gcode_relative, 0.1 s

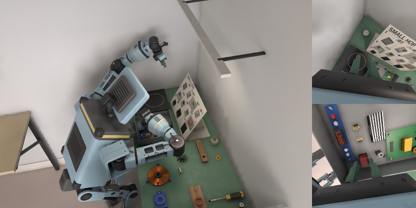R 350 -27 49, 0 0 -100, 94 -33 0, 31. L 663 270 353, 29 -1 -96, 0 -100 1, 22. Base. Camera -58 -1140 1454, 30 67 -68, 88 -47 -8

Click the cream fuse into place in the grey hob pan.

T1 G91 G1 X1.5 Y-5.8 Z13.3
